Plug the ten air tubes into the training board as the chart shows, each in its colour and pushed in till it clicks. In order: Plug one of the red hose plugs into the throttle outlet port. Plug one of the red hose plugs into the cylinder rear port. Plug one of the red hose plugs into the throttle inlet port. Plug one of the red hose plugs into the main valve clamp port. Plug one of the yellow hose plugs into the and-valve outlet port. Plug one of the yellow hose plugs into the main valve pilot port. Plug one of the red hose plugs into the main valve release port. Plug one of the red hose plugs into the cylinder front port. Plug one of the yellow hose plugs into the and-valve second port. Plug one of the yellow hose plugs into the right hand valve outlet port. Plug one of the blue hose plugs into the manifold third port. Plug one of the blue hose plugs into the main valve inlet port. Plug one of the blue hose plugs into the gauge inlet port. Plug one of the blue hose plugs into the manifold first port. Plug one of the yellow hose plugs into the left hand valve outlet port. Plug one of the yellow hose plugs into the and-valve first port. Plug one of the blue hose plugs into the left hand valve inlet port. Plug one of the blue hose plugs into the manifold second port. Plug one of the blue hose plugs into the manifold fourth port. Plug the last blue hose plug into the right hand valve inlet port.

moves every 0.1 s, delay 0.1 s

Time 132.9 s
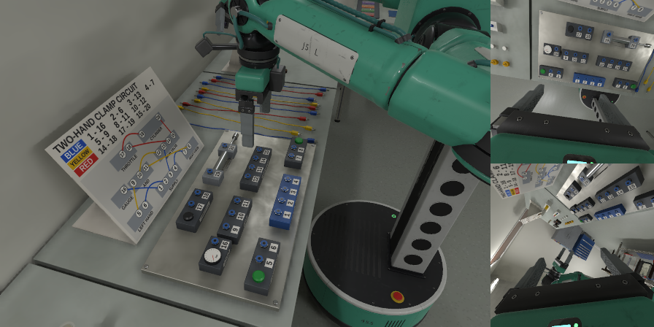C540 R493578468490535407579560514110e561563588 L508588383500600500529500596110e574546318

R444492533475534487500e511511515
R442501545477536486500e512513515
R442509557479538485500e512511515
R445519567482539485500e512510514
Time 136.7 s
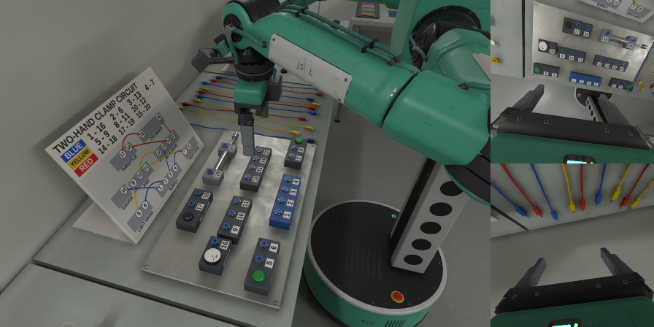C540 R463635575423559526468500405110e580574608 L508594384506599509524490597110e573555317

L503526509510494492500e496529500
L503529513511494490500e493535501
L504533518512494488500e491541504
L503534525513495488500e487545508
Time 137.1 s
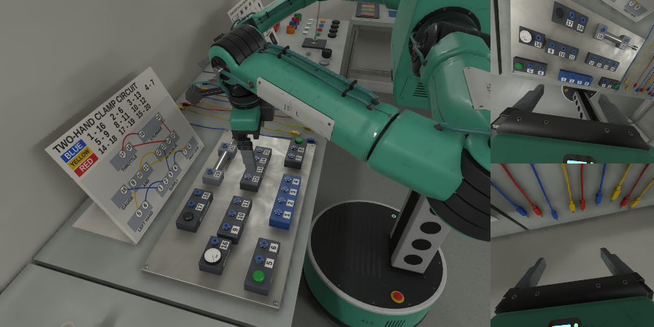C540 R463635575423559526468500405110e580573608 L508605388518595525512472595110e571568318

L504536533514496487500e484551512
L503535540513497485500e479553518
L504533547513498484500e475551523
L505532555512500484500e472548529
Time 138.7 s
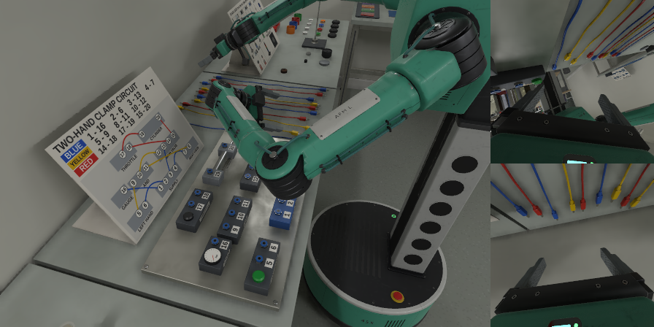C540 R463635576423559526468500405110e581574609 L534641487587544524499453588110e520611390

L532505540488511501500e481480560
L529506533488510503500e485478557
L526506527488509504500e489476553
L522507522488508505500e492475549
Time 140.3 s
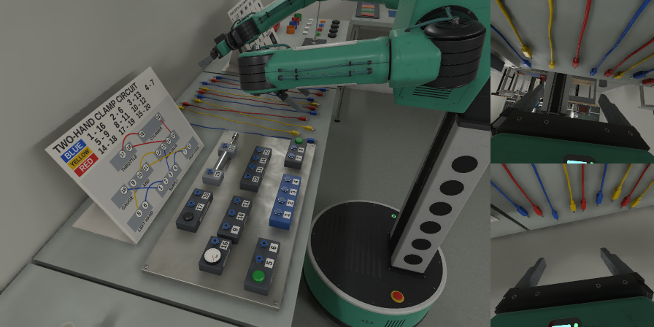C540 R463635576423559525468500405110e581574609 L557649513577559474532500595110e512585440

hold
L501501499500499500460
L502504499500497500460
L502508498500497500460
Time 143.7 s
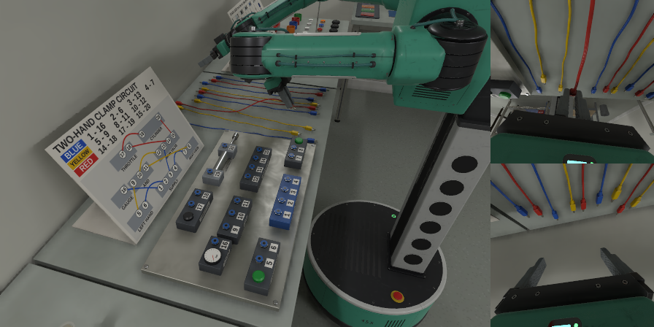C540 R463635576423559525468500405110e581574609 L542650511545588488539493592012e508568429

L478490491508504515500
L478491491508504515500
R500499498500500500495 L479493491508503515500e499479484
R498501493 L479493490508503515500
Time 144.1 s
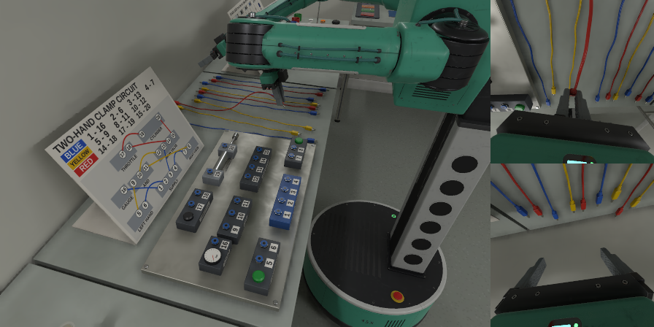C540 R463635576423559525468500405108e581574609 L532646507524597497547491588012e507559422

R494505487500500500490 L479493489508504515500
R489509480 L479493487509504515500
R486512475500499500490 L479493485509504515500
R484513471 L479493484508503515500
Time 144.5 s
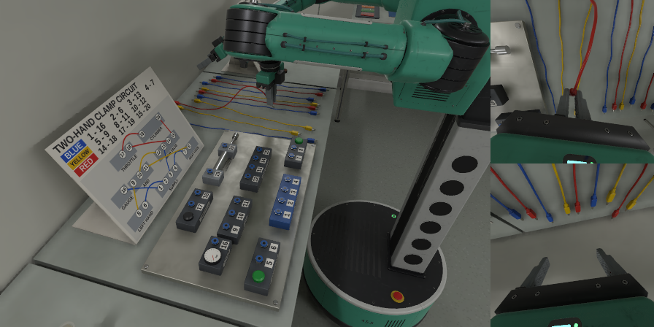C540 R459638570423559525469500405086e575577603 L523644503503600509553491584012e507552412

R483513471501500500490 L479493485508503515500
R483513471501500501500 L479494484508504515500e502491475
R484513471500499501490 L479494483509504515500e502493472
R485514472 L479494482509503515500
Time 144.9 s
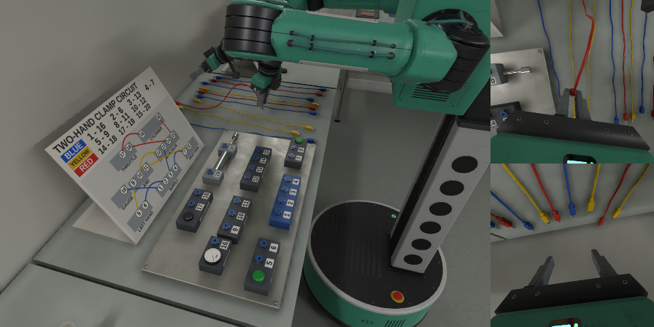C540 R452644558423559525469500405066e566582593 L514641497482596521559494580012e508548401

R484513472500499500490 L478495482508503515500
R484514472 L478496481508504516500
R484512473500499500495 L479496481508504515500
R488511478 L484497483507503512500
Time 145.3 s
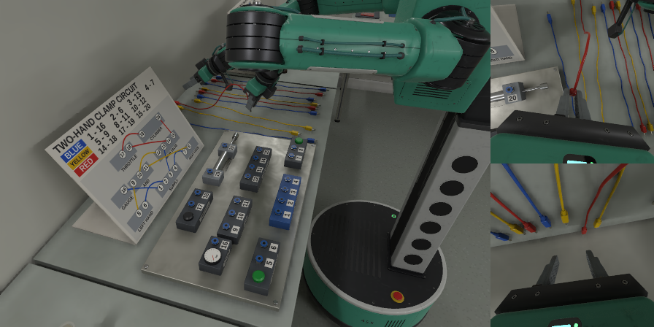C540 R444650547423559524471500404050e559586581 L504640489464587533564498576012e510551387

R491508485 L489497488505502509500e505507480
R496503494 L495498494
hold
hold
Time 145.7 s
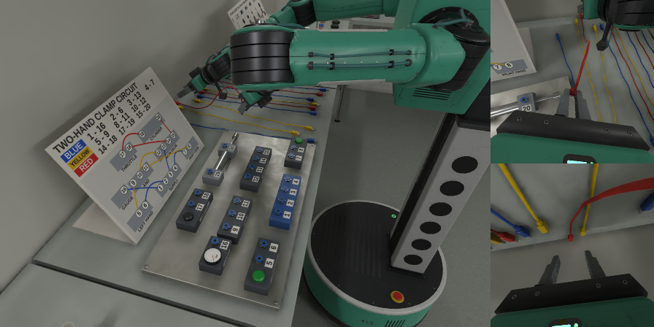C540 R441653541423559524471500404050e557588577 L500639484456581539566500575012e511552381

hold
R501499500
hold
hold
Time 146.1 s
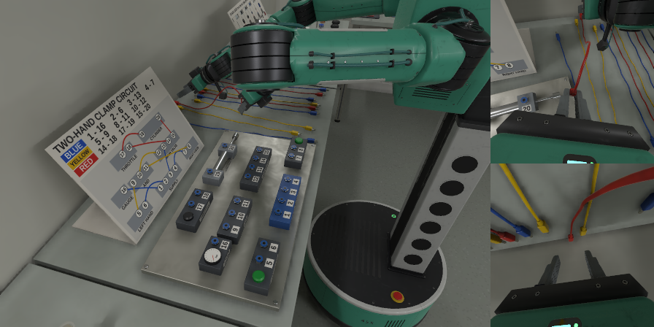C540 R441653541423559523471500404050e557588576 L500639485456581539566500575012e511552381

L502498500
hold
hold
hold
R495501502500502500472
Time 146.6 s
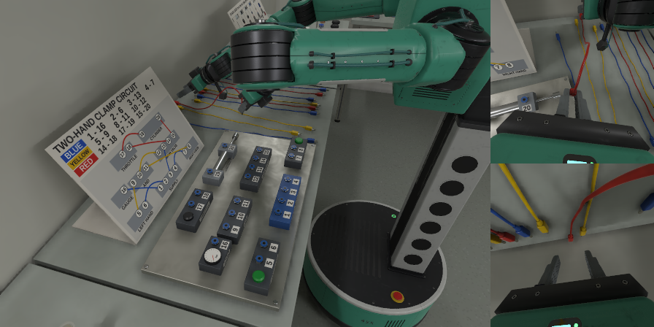C540 R441653541423559523471500404050e557588576 L500639485456581539566500575012e511552381

R489504504500505500500
R486508504500507500500
R486510504500508500500
R488512504500507501500
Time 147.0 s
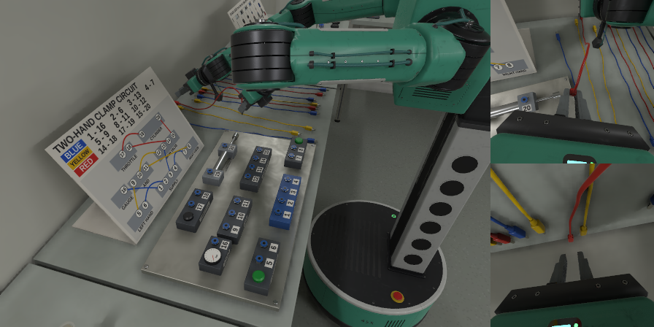C540 R436656543425559529464500407022e554591568 L500639485456581539566500575012e511552381

R490512504500506501500
R495513503
R499511501
R502510501
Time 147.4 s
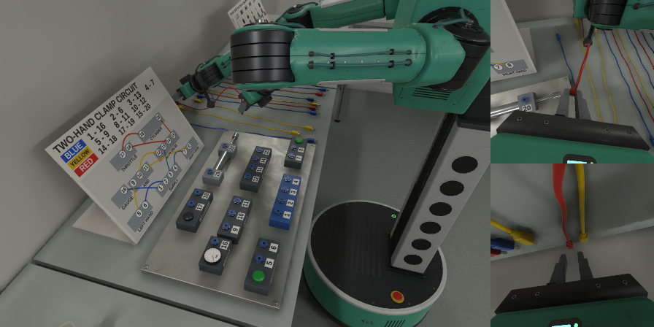C540 R432662544427559534458500409022e552595560 L500639484456581539566500575012e511552381

R502508500
R502506500
R501503500
hold
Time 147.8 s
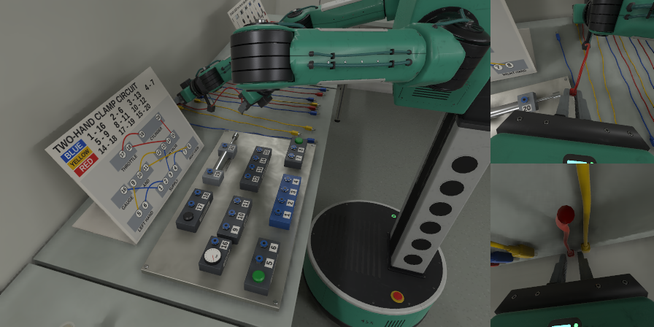C540 R432665544427559534458500409022e552597559 L500639484456581539566500575012e511552381

hold
hold
hold
R502499501500500500478
hold
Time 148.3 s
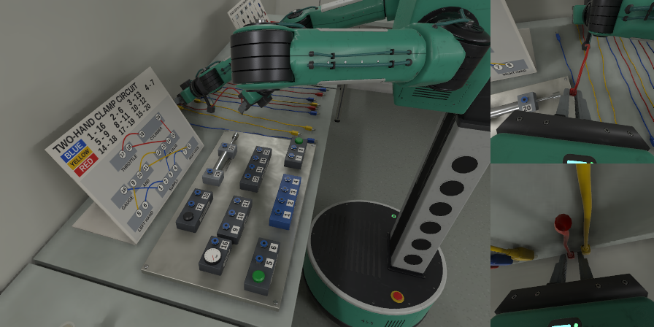C540 R432665544427559534458500409016e552597559 L500639484456581539566500575012e511552381

hold
hold
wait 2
R505489500499501500500 L501499500
R509479499498502500500 L501498499500500501500
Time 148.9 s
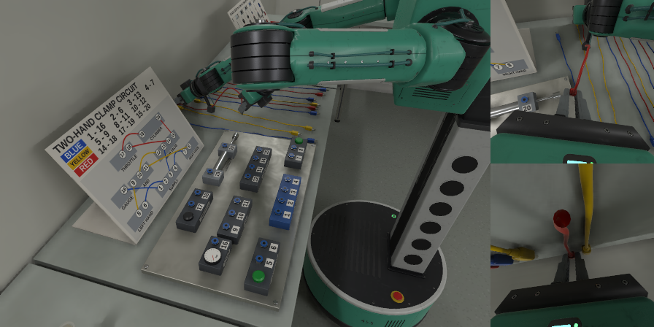C540 R433665544427559534458500409012e553597560 L500639484456581539566500575012e511552381

R513470500495505501500 L501496498
R518469501492507501500e503484522 L501496498
R519471501490510502500e504486521 L501496498
R520478502488512502500 L500496498
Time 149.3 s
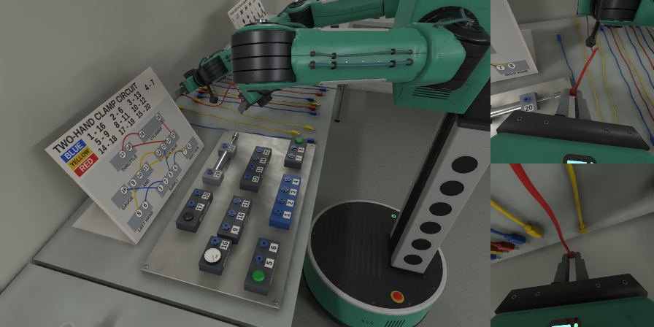C540 R439652544429561535449490414012e554590570 L500638484455580539566500575012e512552380

R520483502487513502500 L500496498
R520483504486513502500 L500495498
R520486505486513501500 L501496498
R520489505487513501500 L501496498
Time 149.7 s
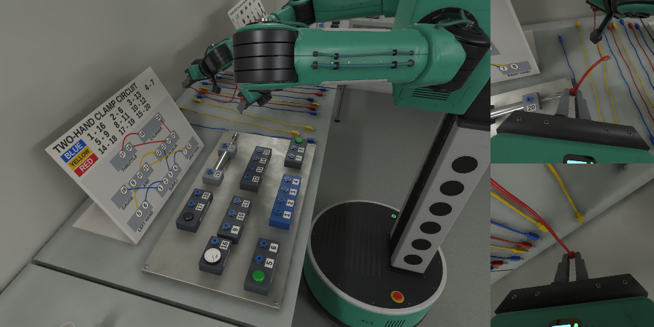C540 R447646545434566535435473429012e558589578 L500636482455580539566500575012e512551379

R520489505487513502500 L501496498
R521489505487513502500 L500496498
R521490505487513502500 L500496498
R520491504487513502500 L501496497
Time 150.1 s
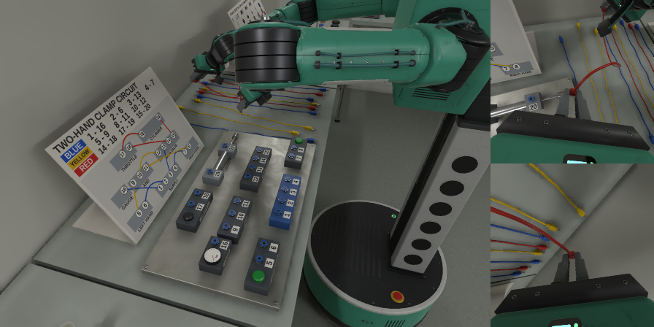C540 R455642547438571534424459449012e562590585 L499635482455581539566500575012e513550377

R519492504487513502500 L501496497
R519493502487513502500 L500496497
R520494502487513502500 L500496498
R521494501487512502500 L501496498
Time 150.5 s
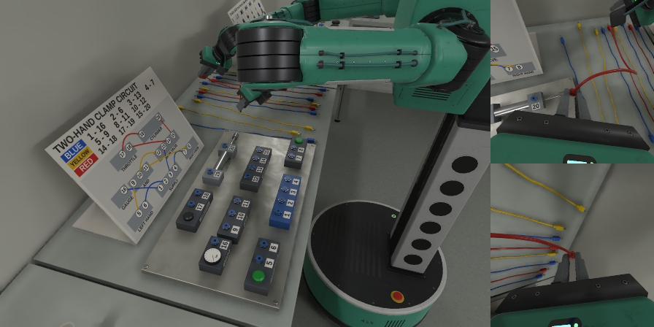C540 R463639548442575532418449472012e567592590 L499634480455580539566500575012e514549376

R521495501487512501500 L501495498
R520495499487513501500 L501496498
R520495499487513502500 L500497498
R520496498487513502500e510506508 L500497498
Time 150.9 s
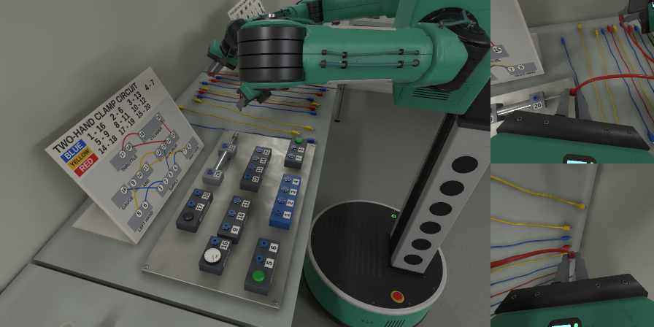C540 R471637548446580527417444498012e572596594 L499632480455581539566500575012e514548375

R520495499487513502500e511505508
R519495498486513502500
R520496498486512502500
R520496498487512502500
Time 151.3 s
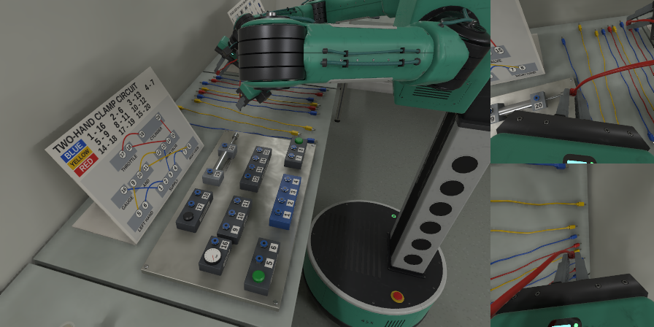C540 R479636547448583520421444524012e577598598 L499632479455580539566500575012e514548374

R520495498487513502500
R519496498487513502500
R519496498487513501500
R519496498487513501500
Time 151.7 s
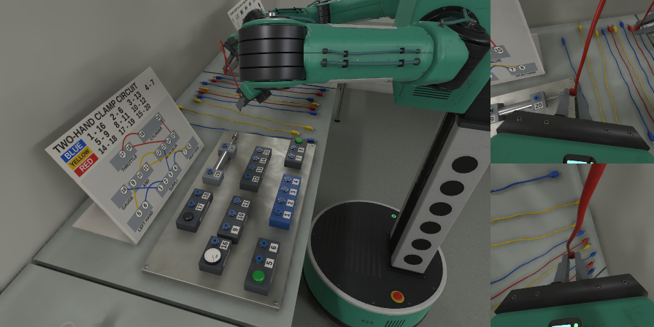C540 R487634547449585514429449548012e583603601 L499632479455581539566500575012e514548374

R519496497487512502500
R519497497487512502500
R519496497487513502500
R519496496487513502500
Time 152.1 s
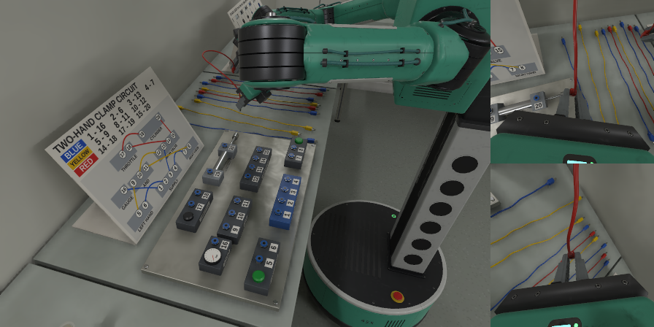C540 R494633545449585507441459569012e589607603 L499632479455581539566500575012e514548374

R519497496487513502500
R519498497487513502500
R520498496487512502500
R520497496487512502500e516509506
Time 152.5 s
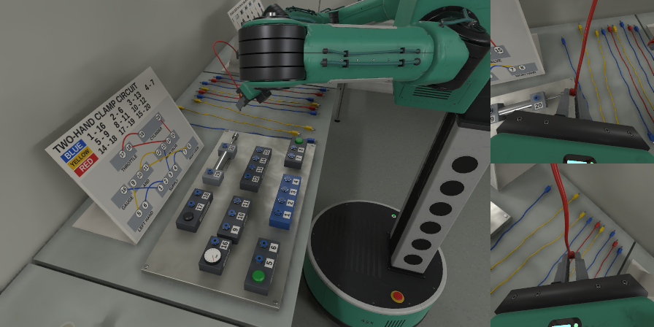C540 R502632544447585501457472586012e596612605 L499632479455581539566500575012e514548374

R519497496487513502500e516508505
R519497495487513502500
R519498495486512502500 L501499500
R519499494487512502500
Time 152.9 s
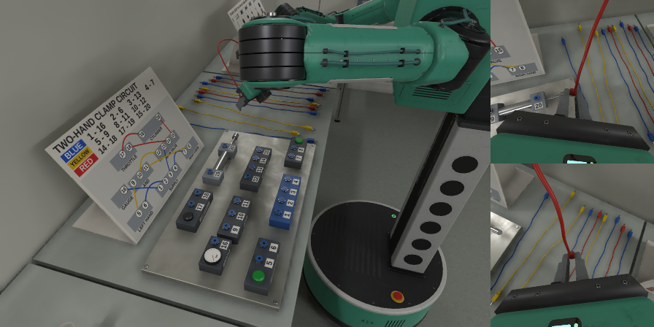C540 R510631542444583495474489596012e603616607 L499632479455581539566500575012e514548374

R516499496490510501500
R511498497493507501500
R506499498496504501500
hold
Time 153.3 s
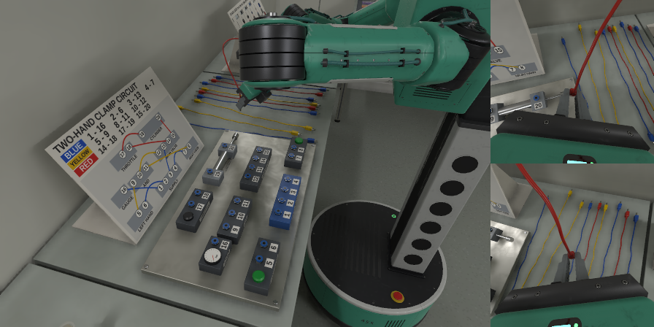C540 R514631541442581492485500599012e608619607 L499632479455581539566500575012e514548374

hold
hold
hold
hold
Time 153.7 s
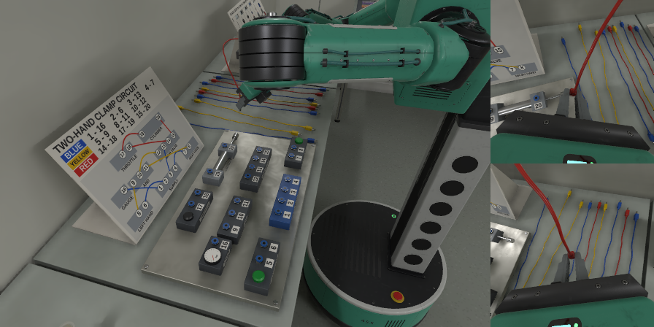C540 R514631541442581492485500599012e608619607 L499632479455581539566500575012e514548374

R501499499
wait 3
B500503500
B500510500
B499520500
B498531500
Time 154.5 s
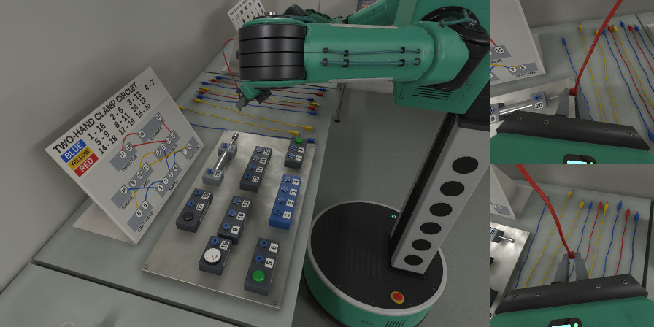C540 R514631539442581491485500599012e607619603 L498632478455581539566501575012e513548371

B498541500
B498551500
R500499498 B497558500
B497564500
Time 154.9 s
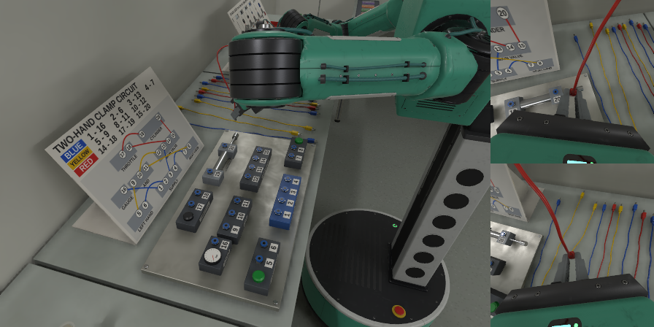C540 R509631521442581492485500599012e602619584 L494632459455581539566501575012e508548351

B497567500
B497570500
B496570500
B497569500
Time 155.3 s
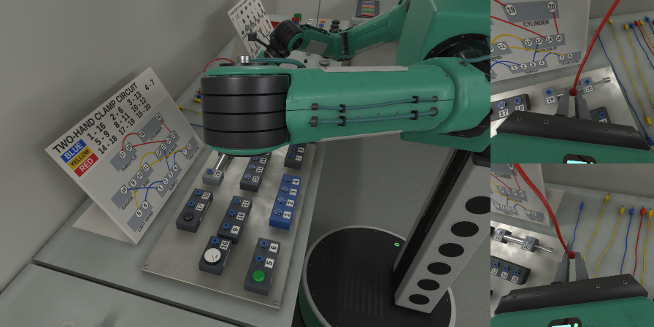C540 R502631493442581492485500599012e595619556 L487632432455581539566500575012e501548323

B497566500
B497561500
B497554500
B498545500
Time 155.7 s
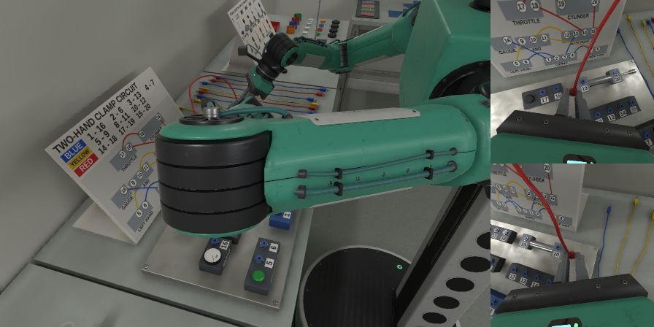C540 R495631467442581492485499599012e589619531 L480632406456580539566500575012e495548299

B499536500
R502500503499500500500 B499525500
R501500502 B499514500
hold
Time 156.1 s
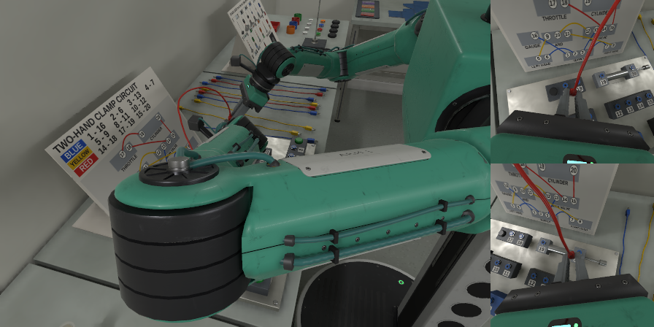C540 R492631454442581492485500599012e586619520 L476632393456580539566500575012e492548288

hold
hold
hold
hold
